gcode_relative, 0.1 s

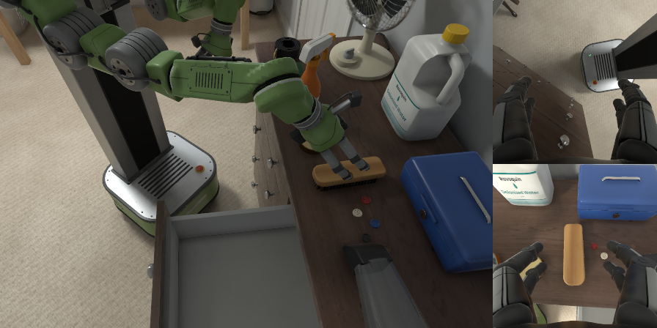R 785 11 988, 43 49 -76, 75 -66 0, 96, tips 18 -56 147, 18 56 147, -18 55 147, -18 -56 147. L 309 98 877, -4 -37 -93, -98 20 -3, 126, tips 18 74 147, 18 -74 147, -18 -74 147, -18 74 147. Camera 887 -457 1505, -37 48 -80, 79 62 0

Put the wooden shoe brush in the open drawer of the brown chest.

T1 G91 G1 X0.0 Y0.0 Z-7.4 A0.0 B0.0 C0.0 S95.7
T2 G91 G1 X0.0 Y-0.2 Z-7.8
